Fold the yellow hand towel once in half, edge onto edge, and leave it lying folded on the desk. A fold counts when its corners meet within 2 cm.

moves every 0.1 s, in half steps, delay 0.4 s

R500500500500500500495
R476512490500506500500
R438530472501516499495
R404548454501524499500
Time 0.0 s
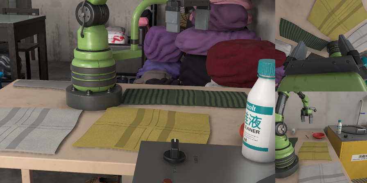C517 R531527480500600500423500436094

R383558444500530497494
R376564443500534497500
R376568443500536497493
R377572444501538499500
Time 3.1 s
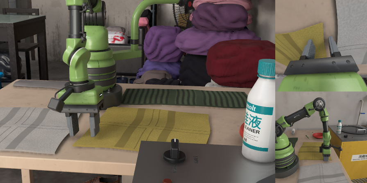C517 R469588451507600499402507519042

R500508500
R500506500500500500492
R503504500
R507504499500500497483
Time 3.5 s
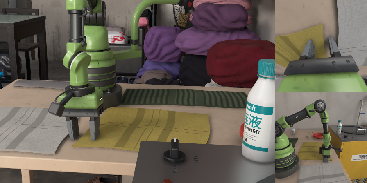C517 R469590451507600499402507519042

R510504499499500496500
R513506499499500493490
R513504499499500490500
R513504499497500489490
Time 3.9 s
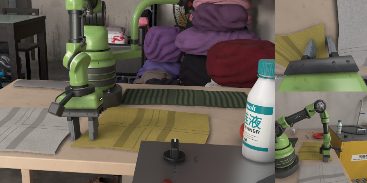C517 R469590451507600499402508519034

R513504499499500487500
R513504499497500486493
R510502499497500489493
R508504497499500493494
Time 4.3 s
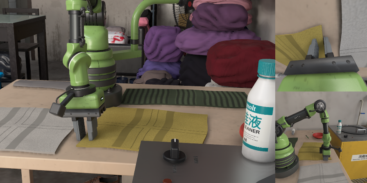C517 R470590450511599498402511519019

R507504499500500497495
hold
R504504499
hold
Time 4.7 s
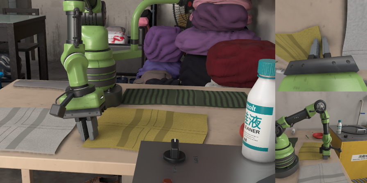C517 R472590450518598497403518519010

hold
hold
R500498500
R507482499499500504500
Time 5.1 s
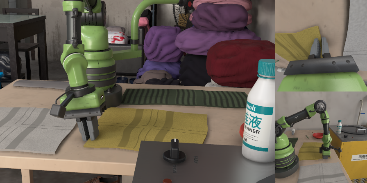C517 R473590450519598497404519519009

R514464497500500508500
R527446493501500513500
R540436492503500514500
R561430487503500514500
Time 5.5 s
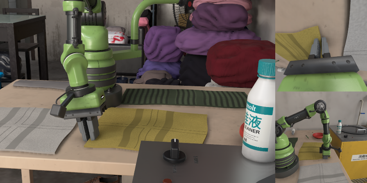C517 R473589450519598497404519519008

R579428483503500517500
R599434478503500517490
R610440475503502517500
R619454472501502516500
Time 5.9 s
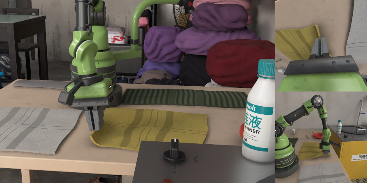C517 R478580449513599498403513519005

R626466471501502513500
R632484471
R634500471
R633520472
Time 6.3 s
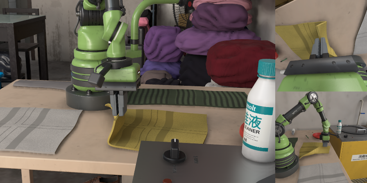C517 R492571446505600499402505519004

R629538474
R617560476
R600576479
R575580485
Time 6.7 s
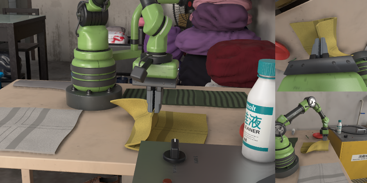C517 R513568441499600500402500520004

R551574489
R528552494
hold
hold
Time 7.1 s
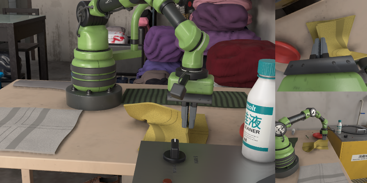C517 R531577437499600500402499520004

hold
hold
hold
hold
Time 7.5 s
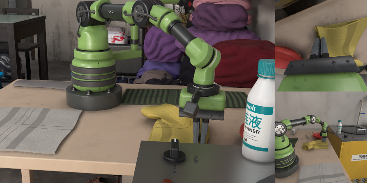C517 R536584436500600499402500520004

hold
R500500500500500500500
hold
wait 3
R500500500500500500500
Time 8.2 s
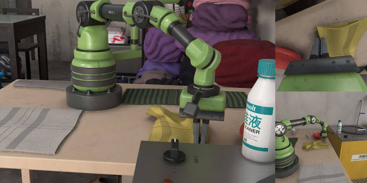C517 R536584436500600499402500520004

hold
hold
hold
hold
R500502500500500500520
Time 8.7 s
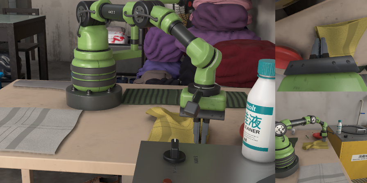C517 R536584436499600499402499520004

hold
hold
hold
R499492499501498499500
R499470499501492499500
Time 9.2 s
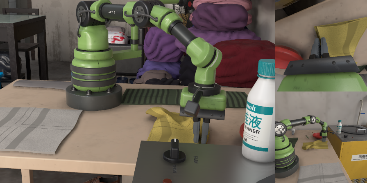C517 R536584436499600499402499520014

R493448504501486496527
R484430518500478494500
R474424534500474492522
R462430552500472489500
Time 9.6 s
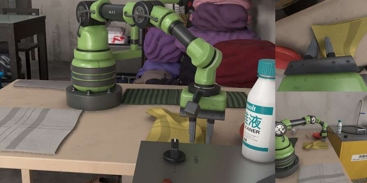C517 R536583436499600500402500520024

R450442569500472486500
R437456587500472483500
R429466602501474482500
R423478610501476479500
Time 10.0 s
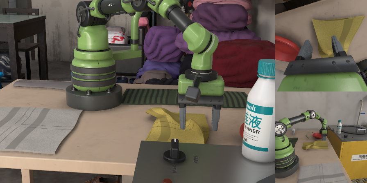C517 R534575438502600500401502510059

R420488613503478477500
R426496604504480479500
R435504590504482482500
R446508576504484484500
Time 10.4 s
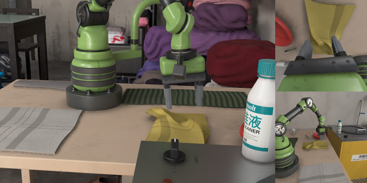C517 R526566450511599500401511495059

R453512563503488486500
R459514558504490487500
R462516552504490487500
R463518551504490487500
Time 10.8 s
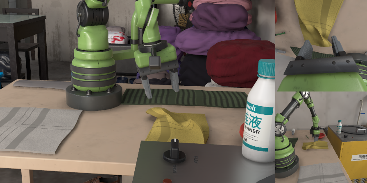C517 R514565468524597504405525483059

R464520552503490486500
R470518541501492490500
hold
R491506511
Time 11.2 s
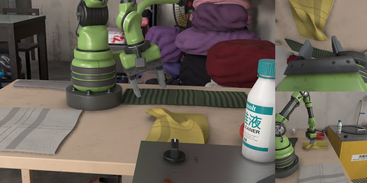C517 R508567476530595508407531479059

hold
hold
hold
R506502500500500500496
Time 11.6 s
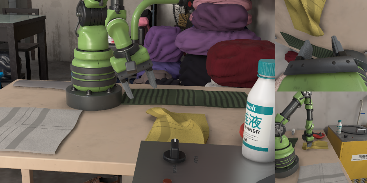C517 R503569483536593510411537475059

R537504500499506510500
R569510502499510518500
R585512503496514524500
R582514503496514524497
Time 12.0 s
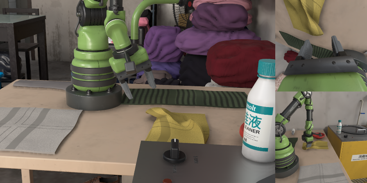C517 R503570483536593510411537475059

R566514502496514521500
R554514500497512517500
R542512500497510514500
R537512500497508511497
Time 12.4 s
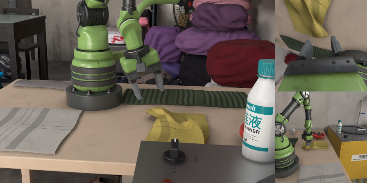C517 R510571484529595509407530478055

R531512500497508511500
R530514499497508511500
R528516500497510514500
R531522500497512517494
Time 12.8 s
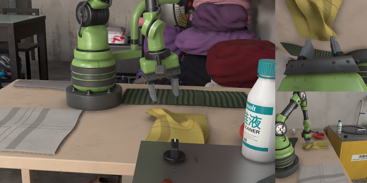C517 R520573484519598505403519483052

R533534502496514524500
R531546500494516528500
R524554499494514525500
R517552497
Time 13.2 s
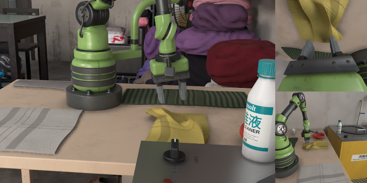C517 R525576484511599503401512488042

R508538497
R504522499499502501500
hold
hold
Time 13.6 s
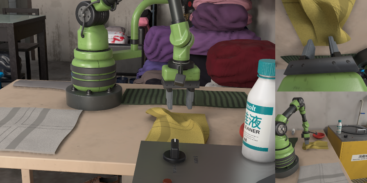C517 R529582485499600501400499494043

hold
hold
R501502501
R504504507
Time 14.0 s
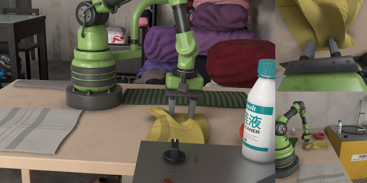C517 R531587484496600500400496497043

R506506509
R504508507
R501508504
R500508500
R500508500
R500508500
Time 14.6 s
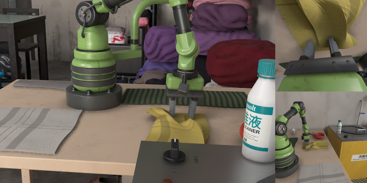C517 R531587485496600500400496497043

hold
R500504500
R497504500500500500490
R494504500
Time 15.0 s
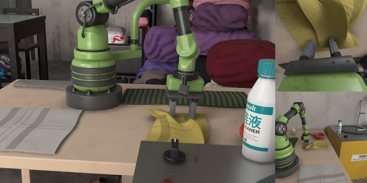C517 R531588485496600500400496497043

R492504500500500503491
R489504500
R486504500500500506490
R483504500500500508500
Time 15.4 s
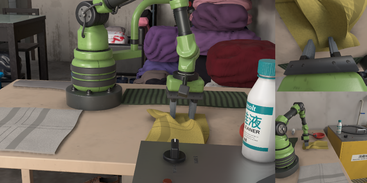C517 R531589485496600500400496497033

R484504499499502510491
R486504500499500510500
R489506500500500508493
R490504501500500506494
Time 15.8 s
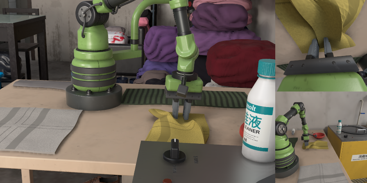C517 R530589485495600500400495496018

R492506500500500503495
R494504500501500501495
R494504500500500500495
hold
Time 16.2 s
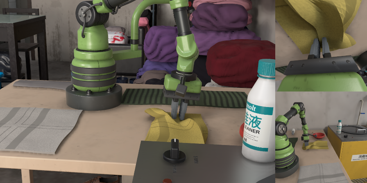C517 R528588485490599499401490497010

R497506500
hold
hold
hold
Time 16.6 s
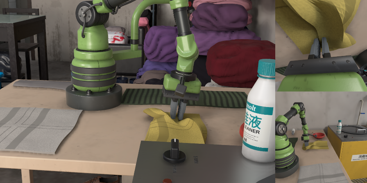C517 R527588485488599499401488497009

hold
R504482501501502501500
R510464504501504501500
R525446506501508490500
R542444511501512479500
R564462516500516477500
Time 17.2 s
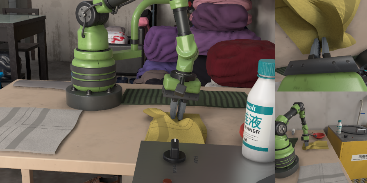C517 R527588485488599499401488497009

R579490520499520482500
R571520517500518489500
R549538513500514494490
R527534507
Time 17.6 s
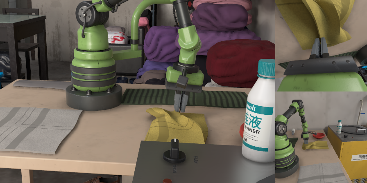C517 R530582486492600500400492500004

hold
hold
hold
hold
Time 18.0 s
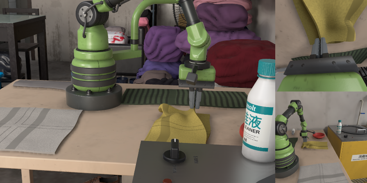C517 R541582489499600500400499509004

hold
hold
hold
R489482494503500500500
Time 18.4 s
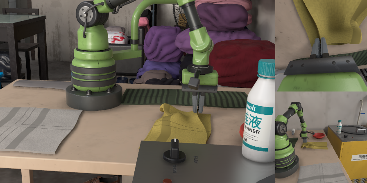C517 R543585489500600500401500511004

R479460490507500499500
R465434484513500499500
R456416479514498497500
R451402476517498497500
R448394476517500497500
R446392474518500499500
R446390474518500499500
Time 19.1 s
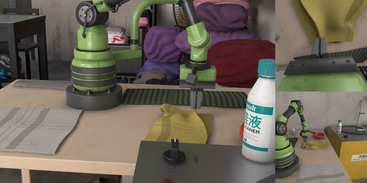C517 R540580488501600503401500511004

R446392474518500499500
R448394476518500499500
R452404477517500497500
R458418480514500497500
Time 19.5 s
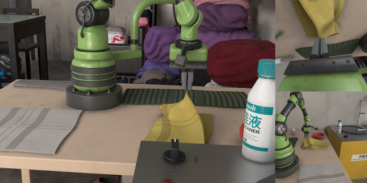C517 R531562483503599513401502511004

R470444487510500499500
hold
hold
R499496499
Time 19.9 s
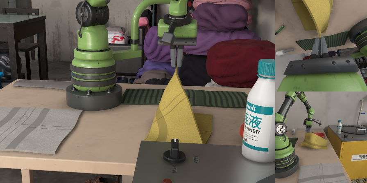C517 R524548480504598522401502511004

hold
hold
hold
hold
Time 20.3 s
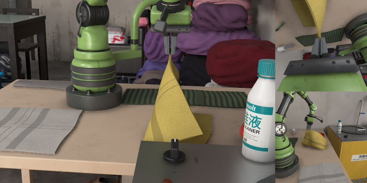C517 R521541479505596526401502511004

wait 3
R511516506499500501500
R527532513496502501500
R545554520494504503500
R556568523492506503500
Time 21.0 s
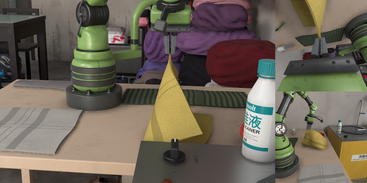C517 R521541478505596526401502511004

R566578524489508503500
R572584524489508503500
R576588526487508501500
R578588524486508503500
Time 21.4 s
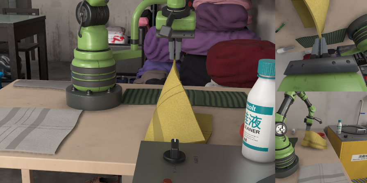C517 R526547481504597523401501513004

R578590524483510503500
R575592521483510503500
R568594517480510503500
R559594512480508503500
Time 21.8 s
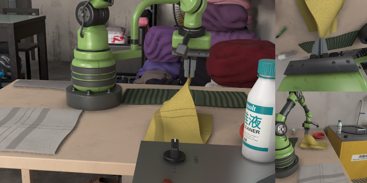C517 R538561485502599517401500516003

R547584507482508501500
R534570503484506501500
R520546500
hold
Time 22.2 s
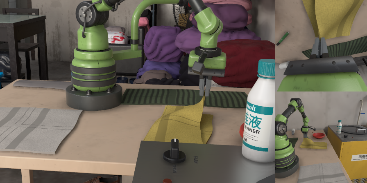C517 R547573487501600508402499521003

R503510500497502500500
hold
hold
hold
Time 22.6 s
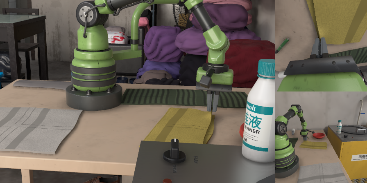C517 R553584488500600501403499524004

R500502500500500500521
hold
hold
hold
